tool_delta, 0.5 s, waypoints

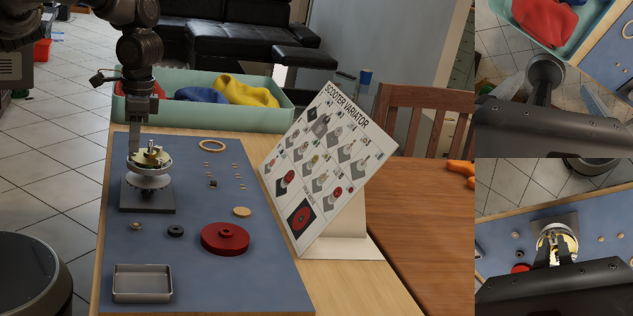R -160 482 1109, 0 100 0, -19 0 98, 15. L -319 299 1624, 0 100 0, 52 0 -85, 110. Base. Camera 623, 5 40 92, 99 -13 0

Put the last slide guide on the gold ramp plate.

R501500502499500499497 L500500500 B500500500
